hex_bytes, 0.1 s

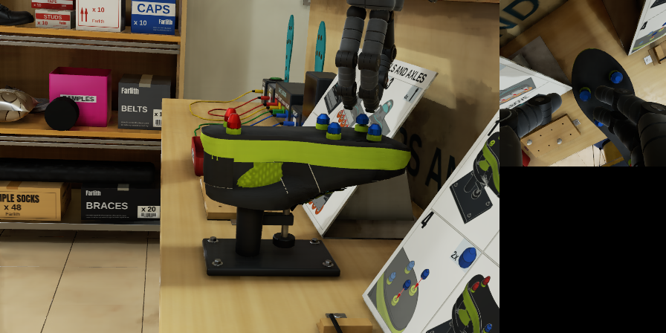R 170 122 887, 0 100 0, -45 0 -89, 43, tips 0 -40 177, 15 25 178, -15 25 178. Base. Camera 359, 2 26 97, 100 -7 0

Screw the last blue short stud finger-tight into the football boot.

7FE8098068007FE614D0B800835800800800800800800800800800800
